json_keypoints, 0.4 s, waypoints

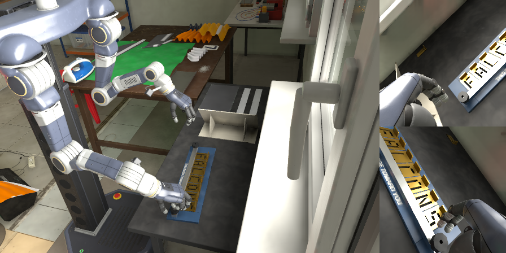R 476 -206 761, 1 0 -100, 81 59 1, 47, tips 15 16 124, 24 78 125, 6 78 125, -10 40 66, -21 40 59. L 385 171 854, 1 0 -100, -99 11 -1, 43, tips 16 -17 125, 23 -76 125, 6 -76 126, -10 -40 66, -22 -39 59. Base. Camera 794 -833 1579, -29 77 -57, 95 30 -7
{"right": {"points": [475.2, -206.7, 881.3, 448.8, -226.0, 761.1, 503.0, -186.7, 761.5], "thumb": [15.2, 15.7, 124.0], "index": [23.6, 77.8, 125.4], "middle": [6.0, 77.5, 125.0], "ring": [-9.8, 40.1, 66.0], "little": [-21.0, 39.6, 59.0]}, "left": {"points": [384.7, 171.3, 973.6, 353.8, 175.0, 853.4, 416.9, 167.8, 853.8], "thumb": [15.5, -17.3, 124.7], "index": [23.3, -75.8, 125.3], "middle": [5.9, -75.7, 125.7], "ring": [-10.0, -40.0, 66.1], "little": [-21.7, -38.9, 59.5]}, "base": [0.0, 0.0, 0.000]}

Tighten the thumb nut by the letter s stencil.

{"right": {"points": [474.9, -208.6, 879.8, 452.8, -222.4, 759.6, 498.1, -194.3, 759.9], "thumb": [15.3, 22.1, 124.1], "index": [23.6, 69.0, 125.5], "middle": [6.7, 69.5, 125.0], "ring": [-9.9, 40.0, 65.2], "little": [-21.6, 39.5, 58.3]}, "left": {"points": [384.5, 171.0, 973.7, 353.6, 174.7, 853.6, 416.7, 167.5, 853.9], "thumb": [15.3, -16.9, 124.7], "index": [23.3, -75.9, 125.2], "ring": [-10.0, -40.0, 66.0], "little": [-21.0, -39.8, 58.9]}, "base": [0.0, 0.0, -0.001]}
